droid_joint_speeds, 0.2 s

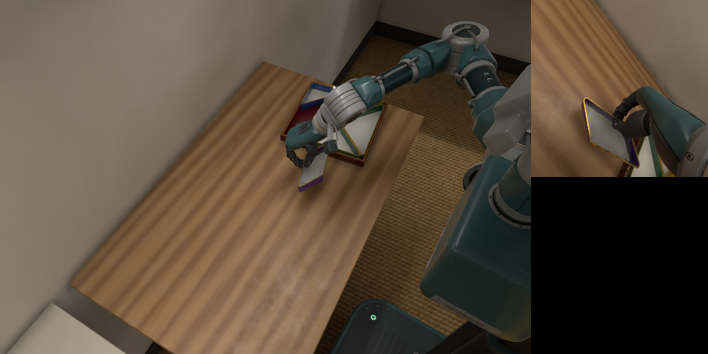R joints 82 60 -91 126 60 -66 50, 464 -130 89, -12 -5 -99, 92 36 -13, 0, tips 15 40 124, 21 53 125, 9 52 125, -10 43 56, -22 42 51. Torso joints 649. Camera 167 436 908, 35 -47 -81, -83 -56 -3

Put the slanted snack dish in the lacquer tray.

[-0.02, 0.21, 0.06, -0.29, 0.17, 0.21, -0.38, 1.00, 0.000, 0.000, 0.000, 0.000, 0.000, 0.000, 0.000, 0.000, 0.000, 0.000, 0.000, 0.000, 0.000, 0.000, 0.000, 0.000]
